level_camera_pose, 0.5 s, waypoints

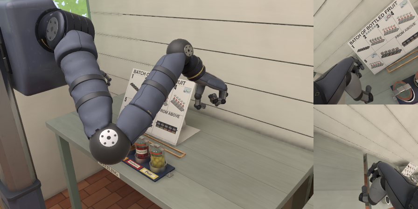R 147 379 821, 0 100 0, 95 0 32, 18, tips 17 24 106, 17 70 108, 6 44 74, -10 40 66, -21 39 59. L -297 479 1310, 3 100 4, -69 5 -72, 33, tips 15 -13 109, 15 -80 110, 7 -43 74, -10 -40 66, -22 -39 60. Base. Camera 700, -2 40 92, 100 6 0
R537595455500600500595500532018t500500500i500500500m500500500r500500500l500500500 L426620578503600504431505428033t500500500i500500500m500500500r500500500l500500500 B500500500

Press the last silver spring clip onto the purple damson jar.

done
